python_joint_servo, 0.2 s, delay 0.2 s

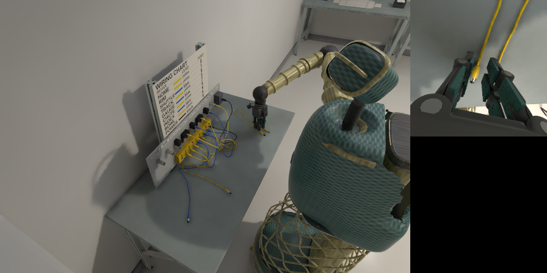R joints 125 80 43 138 -89 -78 -97, 446 -347 51, -10 5 -99, -45 -89 0, 23. Torso joints 599. Base. Camera 192 824 1109, 35 -63 -70, -90 -44 -5
arm.servo_j([2.175, 1.388, 0.752, 2.415, -1.561, -1.362, -1.699])
arm.gripper.move(0.023)
torso.move(0.599)
base.move(0.000, 0.000, 0.000)

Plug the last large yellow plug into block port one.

arm.servo_j([2.142, 1.383, 0.723, 2.412, -1.613, -1.314, -1.693])
